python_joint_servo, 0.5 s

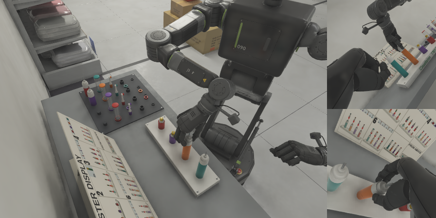R joints 86 13 -92 94 49 -101 111, 506 -20 133, 0 0 -100, 85 -53 0, 23, tips 15 26 125, 24 64 125, 6 64 126, -10 43 56, -22 42 51. L joints 13 82 -50 111 29 38 19, 388 250 117, 55 -57 -61, -25 58 -77, 0, tips 35 -65 102, 21 -42 64, 6 -40 64, -10 -38 59, -22 -37 55. Torso joints 278. Base. Camera 916 159 741, -57 -40 -72, -59 80 2
right.servo_j([1.499, 0.225, -1.612, 1.648, 0.849, -1.760, 1.944])
right.gripper.move(0.023)
right.move_thumb(0.015, 0.026, 0.125)
right.move_index(0.024, 0.064, 0.125)
right.move_middle(0.006, 0.064, 0.126)
right.move_ring(-0.010, 0.043, 0.056)
right.move_little(-0.022, 0.042, 0.051)
left.servo_j([0.218, 1.435, -0.873, 1.930, 0.499, 0.667, 0.333])
left.gripper.move(0.000)
left.move_thumb(0.035, -0.065, 0.102)
left.move_index(0.021, -0.042, 0.064)
left.move_middle(0.006, -0.040, 0.064)
left.move_ring(-0.010, -0.038, 0.059)
left.move_little(-0.022, -0.037, 0.055)
torso.move(0.278)
base.move(0.000, 0.000, 0.000)

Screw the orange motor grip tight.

right.servo_j([1.572, 0.108, -1.701, 1.475, 1.045, -1.856, 2.258])
right.gripper.move(0.008)
right.move_thumb(0.016, 0.039, 0.122)
right.move_index(0.022, 0.058, 0.124)
right.move_middle(0.006, 0.058, 0.123)
right.move_ring(-0.010, 0.042, 0.056)
right.move_little(-0.021, 0.041, 0.051)
left.servo_j([0.218, 1.431, -0.874, 1.927, 0.496, 0.666, 0.334])
left.move_thumb(0.035, -0.065, 0.101)
torso.move(0.279)
